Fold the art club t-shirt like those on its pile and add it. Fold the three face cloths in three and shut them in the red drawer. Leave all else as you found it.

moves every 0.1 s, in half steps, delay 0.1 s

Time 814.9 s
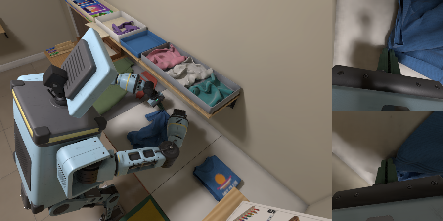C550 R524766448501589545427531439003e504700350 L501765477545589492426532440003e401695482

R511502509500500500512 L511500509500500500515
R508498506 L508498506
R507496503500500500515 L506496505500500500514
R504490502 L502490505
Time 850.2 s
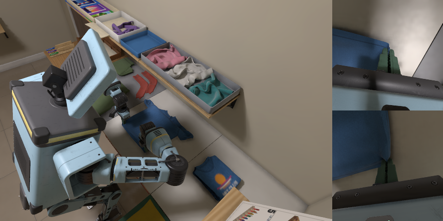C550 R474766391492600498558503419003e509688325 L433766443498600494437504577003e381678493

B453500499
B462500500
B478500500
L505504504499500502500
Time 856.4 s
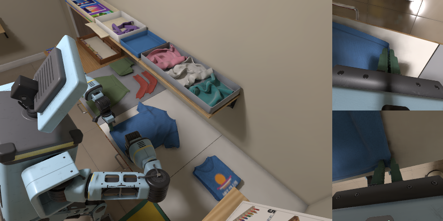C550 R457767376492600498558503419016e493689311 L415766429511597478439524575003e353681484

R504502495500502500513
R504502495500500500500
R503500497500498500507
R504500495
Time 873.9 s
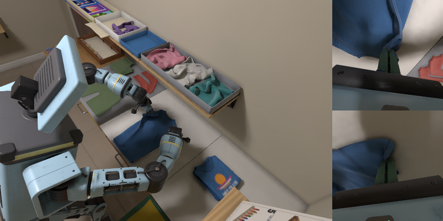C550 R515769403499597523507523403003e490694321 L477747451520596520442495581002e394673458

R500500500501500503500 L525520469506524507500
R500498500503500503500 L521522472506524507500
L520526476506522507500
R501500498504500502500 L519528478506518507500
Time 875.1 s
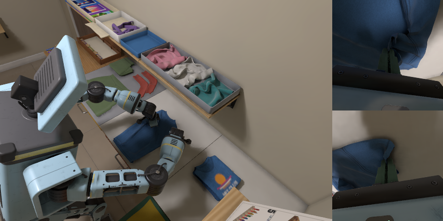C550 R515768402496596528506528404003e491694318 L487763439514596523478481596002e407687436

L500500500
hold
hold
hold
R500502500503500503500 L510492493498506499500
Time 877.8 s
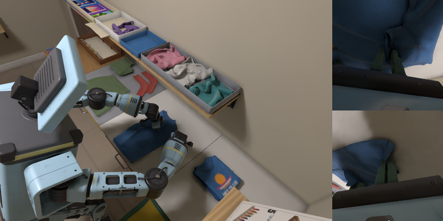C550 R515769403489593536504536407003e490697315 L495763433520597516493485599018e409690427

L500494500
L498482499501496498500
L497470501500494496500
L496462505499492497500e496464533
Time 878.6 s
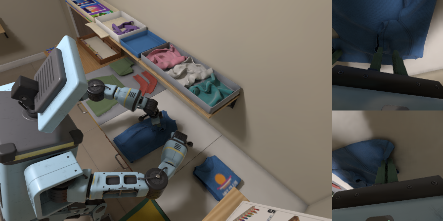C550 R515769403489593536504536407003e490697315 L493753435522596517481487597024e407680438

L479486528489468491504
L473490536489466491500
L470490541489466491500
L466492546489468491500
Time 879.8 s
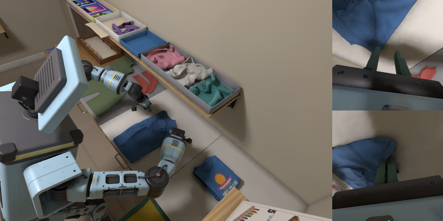C550 R515764403495595531509531405003e491693316 L474748460531594513423517561034e384674468

R493470510493490486500e503472512 L475504541485472493500
R490468513495488487500 L476504539485472493500
R488468517497486488500 L474504539487470494500
R488472517495484487500 L474508539487470494500
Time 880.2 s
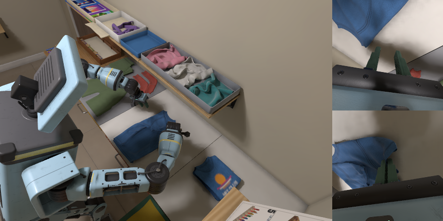C550 R514757405503597526519525405003e492688318 L469748469533594510413526541034e377675473

R489470519495484487500 L478506538487474494500
R486472522497486488500 L481506537489476495500
R483476523495484487500 L483506534491478496500e477500512
R480480526493482486500 L483504528491480496500
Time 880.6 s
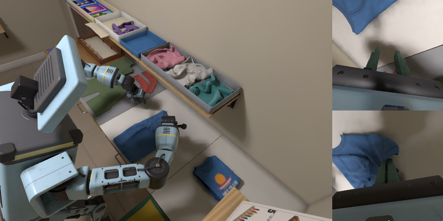C550 R511751409510597524531519407003e492684321 L464750477535593509408533520034e370677477

R477482531493478486500 L487502525494484495500
R474482534492478488500 L490504517495486498500
R470484537492478488500 L492504514496490498500
R468488538492478488500e488482545 L497502507496494498500
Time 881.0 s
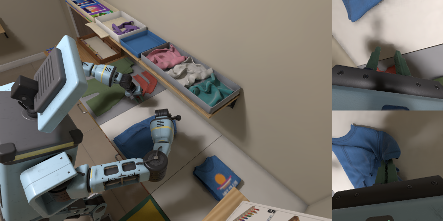C550 R506747416516596521547511412003e491682328 L460750482537593508407536506034e366678479

R467492540492478488500
R468496538492478488500 L500500500500500500500
R468500536491476491500
R471508535490476493500 L500500500
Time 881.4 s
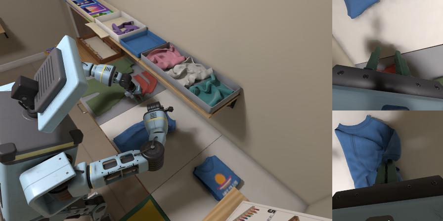C550 R499745424522596518561501421003e488679338 L460751483537593508407537503034e365678480

R470514537490476493500
R470520537490476493500
R470522537490476493500
R472522533490478493500
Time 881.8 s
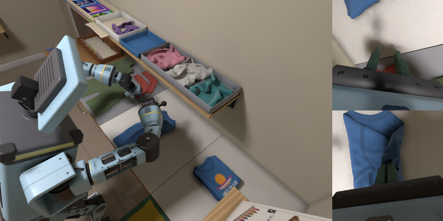C550 R492748432524596515575492434003e483680348 L460751483537593508407537503034e365678480

R475520531489478495500
R478522530491478496500
R481528529491480496500
R484530526493482497500
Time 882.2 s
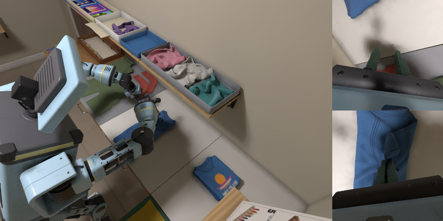C550 R487753439525596511584484448003e476683358 L460751483537593508407537503034e366678480

R486528522495484498500
R488528517495486498500
R489526515495488498500
R492520512496490498500
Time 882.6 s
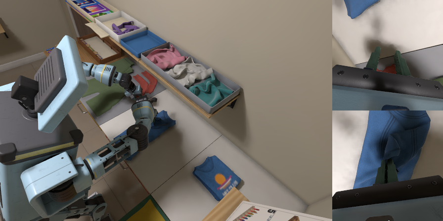C550 R484759444526596509589480460003e470687364 L460751483537593508407537503034e365678480

R494516508496492498500
R498508504
R499502502500498500500
R500500500
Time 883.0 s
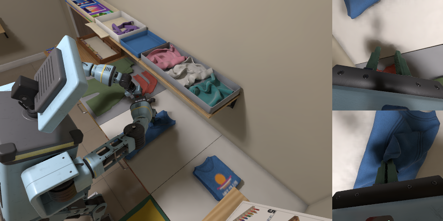C550 R482763446527596508591478465003e466689367 L460751483537593508407537503034e365678480

hold
hold
hold
R502500501
hold
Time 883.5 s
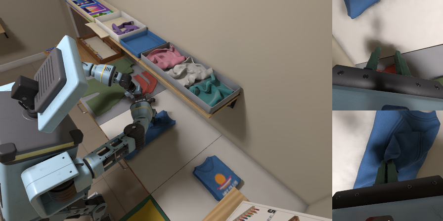C550 R482763446526596508591478466003e466689367 L460751483537593508407537503034e365678480

R499502502
R498502504
R500502504500500500515
R500500504500500500507
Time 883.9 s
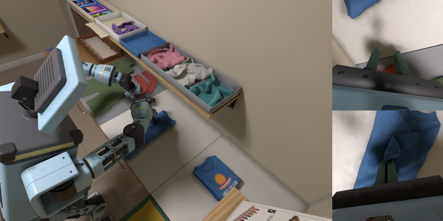C550 R482763446526596508591478466004e466689367 L460751483537593508407537503034e365678480

R498500504500500500508
R498498505
R499498506500500500512
R499498508
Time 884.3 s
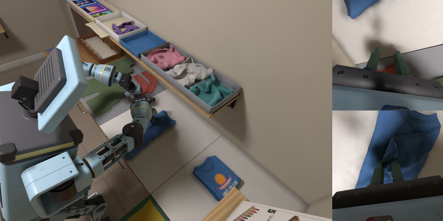C550 R482763447526596508591478466022e465689368 L460751483537593508407537503034e365678480

R499496513
R497496521
R496494524
R494494524
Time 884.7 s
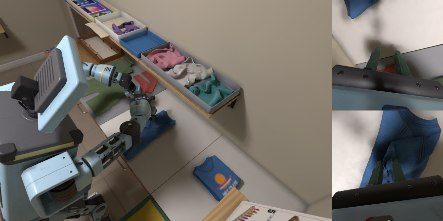C550 R482762451526596508591478466022e461690371 L460751483537593508407537503034e365678480

R495492520
R497484512502502501500
R499474506504506502500
R498462504505508502500
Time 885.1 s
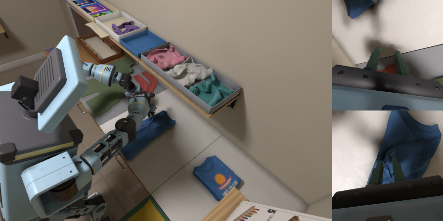C550 R481759454526596509591479464022e455689375 L460751484537593508407537503034e365678480

R497458501505508502504e524470491
R497462497505508504500
R495472491502508505500
R491480481501510507500
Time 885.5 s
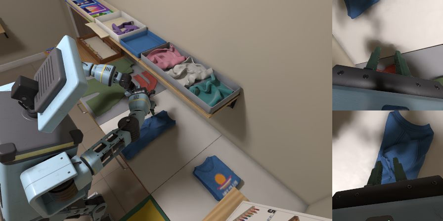C550 R480751454524597511589483458026e460684373 L460751483537593508407537503034e365678480

R488482468500512509500
R486484454500512511500
R482486443500512511500
R479490436500512511500
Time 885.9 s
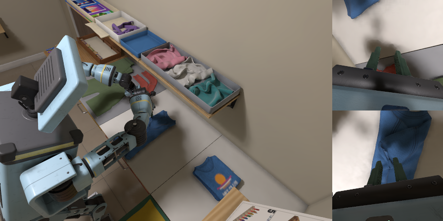C550 R477747446518598509586489451026e468681366 L460751483537593508407537503034e365678480

R475492429498512510508e550486443
R474494427498514510500
R473496429500514511500
R473496433500512511500
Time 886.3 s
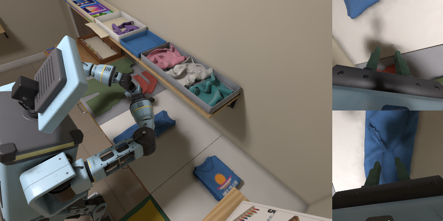C550 R472745431512599508581494442034e479679354 L460751483537593508407537503034e365678480

R476498437498512510500
R476502441496510509500
R477504444496510509500
R477504444496510509500e516498464
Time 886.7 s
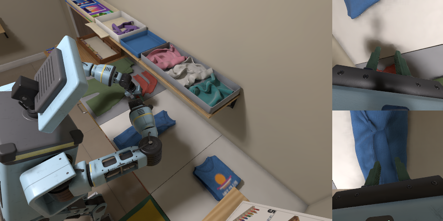C550 R467745417506600506577499436034e486679343 L460751483537593508407537503034e365678480

R475504443494510508500
R475506443495510506500
R475512443495510506500
R476512445496510509500
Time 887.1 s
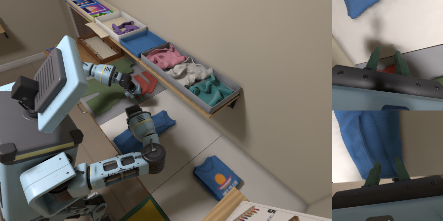C550 R461746405501600502571501430034e489680334 L460751483537593508407537503034e365678480

R475512449496508509500
R477512454497508507500
R480512458496508505500
R483510464496506505500
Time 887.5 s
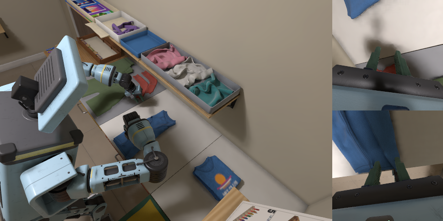C550 R456749394496600500566503425034e492682326 L460751483537593508407537503034e365678480

R485510469498504505500
R489508475498504504500
R491508481498504504500
R494504489
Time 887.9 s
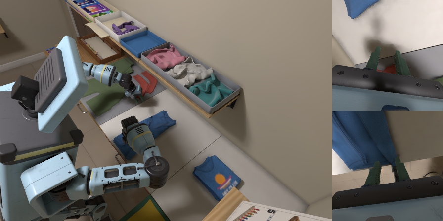C550 R453751388493600499564504423034e492684322 L460751483537593508407537503034e365678480

Re500494500
hold
hold
R497504501497498497500
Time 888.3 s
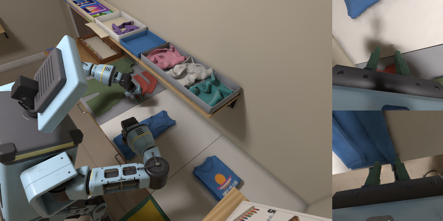C550 R453751387492600498563504423034e493683321 L460751484537593508407537503034e365678480

R495506502493496490500
R493508506491494487500
R491510505487492485496
R489514504484492482500
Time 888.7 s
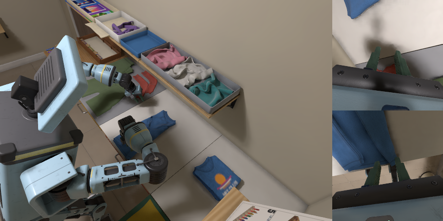C550 R452753388499600493566495425034e491683326 L460751483537593508407537503034e366678480

R489516504483490479496
R492516503481490478500
R492514503481490478500
R494514504482488477500
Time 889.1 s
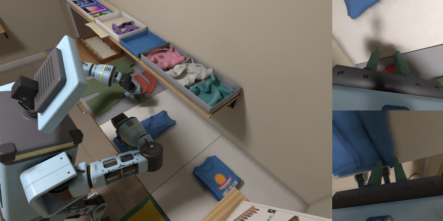C550 R449756389517596478569472433026e486683342 L460751483537593508407537503034e366678480

R495516502482488477500
R496516500485490480500
R496518498488492483500
R498518499489492486500
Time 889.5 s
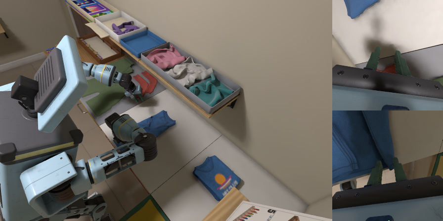C550 R449759389532590470568456442026e481684351 L460751483537593508407537503034e366678480

R496520498492492488500
R496520498494492489500
R497518497493494490500
R499510497494496493500
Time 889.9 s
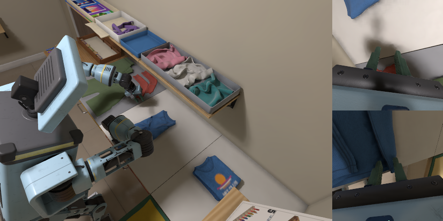C550 R448764388542584467567446449026e476687356 L460751483537593508407537503034e366678480

R501506494496496494500
R503502488
R507502484e507492494
R510500483
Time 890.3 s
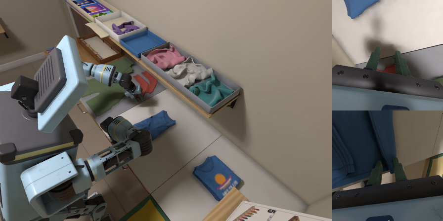C550 R448765387546582466566443451026e475688358 L460751483537593508407537503034e366678480

R507500484
R507500485
R507500490
R505500494
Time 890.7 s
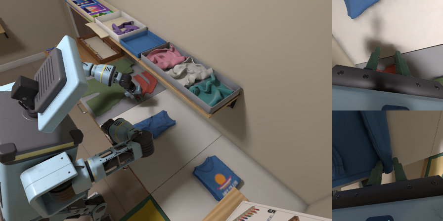C550 R450765383546582466566443451026e477687356 L460751483537593508407537503034e365678480

R502500495
R502500496
hold
hold
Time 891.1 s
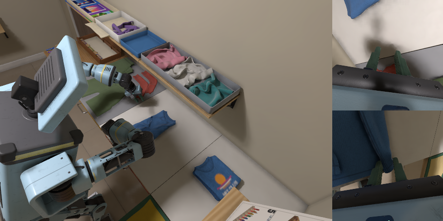C550 R451765382546582466566443451026e478686355 L460751483537593508407537503034e365678480

R497502501500500500493
R497504501500500500487
R497504501
R497502503500500500495
R497502503
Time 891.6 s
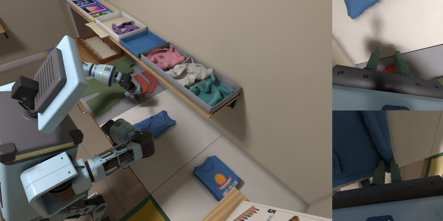C550 R450765382546582466566443451013e477687355 L460751483537593508407537503034e365678480

R497502503500500500495
R495504502
hold
R497502501
